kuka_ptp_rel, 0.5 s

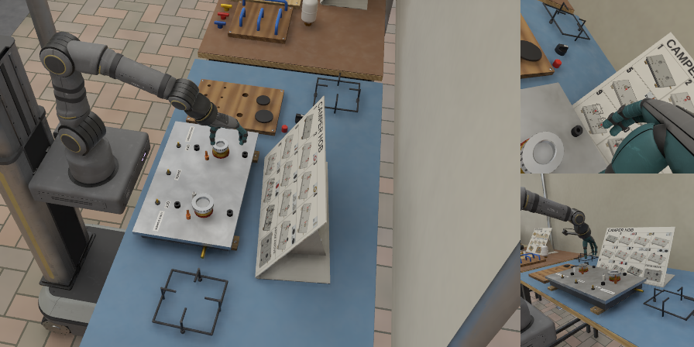R joints 15 -6 13 114 20 39 -31, 470 33 130, 0 -1 -100, 96 29 0, 66, tips 13 1 105, 20 79 106, 6 79 105. Torso joints 461. Base. Camera 713 -1008 1229, -9 65 -76, 98 17 3

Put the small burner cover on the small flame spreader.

PTP_REL {A1 -7.71, A2 8.28, A3 8.53, A4 -8.10, A5 -9.48, A6 -1.87, A7 11.20}
GRIP(60.0)
SET_thumb({thumb_x -0.5, thumb_y 3.3, thumb_z 0.2})
SET_index({index_x -0.1, index_y -3.6, index_z -0.5})
SET_middle({middle_x -0.1, middle_y -3.0, middle_z -0.2})
